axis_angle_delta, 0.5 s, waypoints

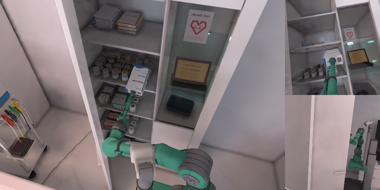R 429 357 1219, 98 -1 19, -1 -100 0, 0. Camera -278 129 1995, 66 17 -73, 27 -96 3

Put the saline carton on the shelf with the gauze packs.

position: 0.8 -0.6 -19.6; rotation: -0.01 1.00 0.01 12.0
